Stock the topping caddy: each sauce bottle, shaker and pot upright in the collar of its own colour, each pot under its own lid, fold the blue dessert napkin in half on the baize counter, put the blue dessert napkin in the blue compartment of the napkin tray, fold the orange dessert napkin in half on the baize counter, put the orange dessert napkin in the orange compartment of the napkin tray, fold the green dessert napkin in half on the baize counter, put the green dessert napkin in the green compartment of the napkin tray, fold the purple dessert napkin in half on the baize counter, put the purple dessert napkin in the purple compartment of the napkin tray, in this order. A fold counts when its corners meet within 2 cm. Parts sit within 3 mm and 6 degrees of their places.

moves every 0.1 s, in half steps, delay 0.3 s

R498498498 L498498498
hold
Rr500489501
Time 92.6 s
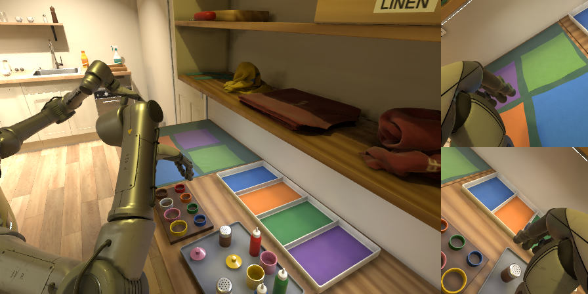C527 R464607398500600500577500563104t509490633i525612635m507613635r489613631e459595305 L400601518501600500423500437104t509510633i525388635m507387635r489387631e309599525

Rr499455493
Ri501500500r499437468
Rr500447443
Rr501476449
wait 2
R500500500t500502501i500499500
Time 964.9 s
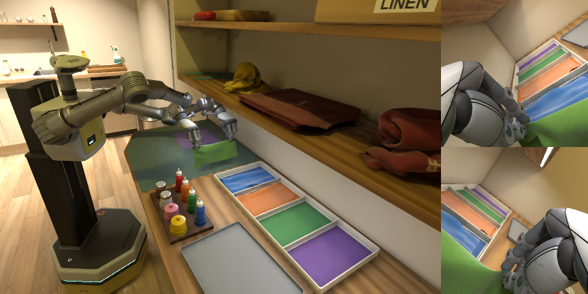C527 R472640520523591466551459425000t518545633i525559635m507558634r489547560e415561489 L515640544524591467445541573000t518453634i527441637m506449633r489453561e419637617

Rt501514494 Lt501485494
Rt501514494 Lt501485494
Rt501514495 Lt501485494
Rt501514495 Lt501485494
Rt501514495 Lt501485494
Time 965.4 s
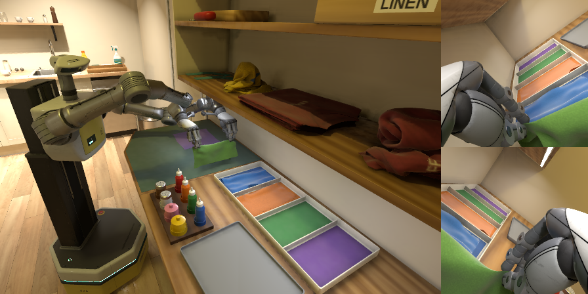C527 R472640520523591466551459425000t518545633i525559635m507558634r489547560e415561489 L515640544524591467445541573000t518453634i527441637m506449633r489453561e419637617

Rt501514495 Lt501485494
Rt501514494 Lt501485494
Rt501514494 Lt501485494
Rt501514494 Lt501485494
Rt501514495 Lt501485494
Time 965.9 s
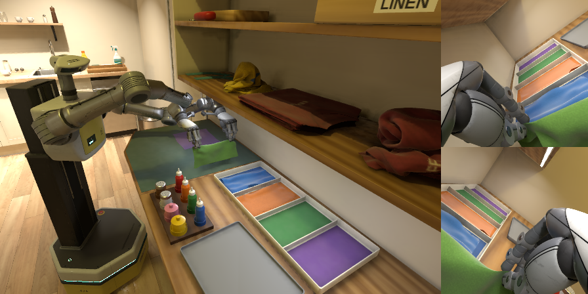C527 R472640520523591466551459425000t518545633i525559635m507558634r489547560e415561489 L515640544524591467445541573000t518453634i527441637m506449633r489453561e419637617

Rt501514495 Lt501485494
Rt501514495 Lt501485494
Rt501514495 Lt501485494
Rt501514494 Lt501485494
Rt501514494 Lt501485494
Rt501514494 Lt501485494
Rt501514495 Lt501485494
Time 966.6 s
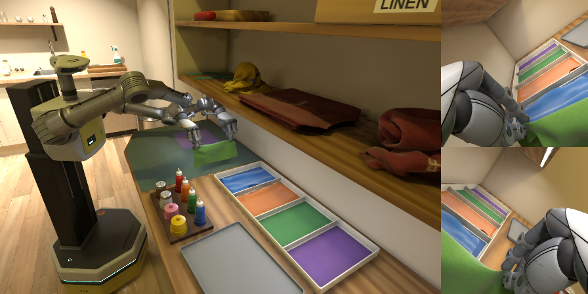C527 R472640520523591466551459425000t518545633i525559635m507558634r489547560e415561489 L515640544524591467445541573000t518453634i527441637m506449633r489453561e419637617

Rt501514495 Lt501485494
Rt501514495 Lt501485494
Rt501514495 Lt501485494
Rt501514494 Lt501485494
Rt501514494 Lt501485494
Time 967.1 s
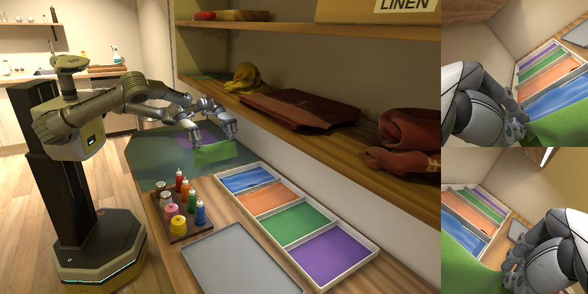C527 R472640520523591466551459425000t518545633i525559635m507558634r489547560e415561489 L515640544524591467445541573000t518453634i527441637m506449633r489453561e419637617

Rt501514494 Lt501485494
Rt501514495 Lt501485494
Rt501514495 Lt501485494
Rt501514495 Lt501485494
Rt501514495 Lt501485494
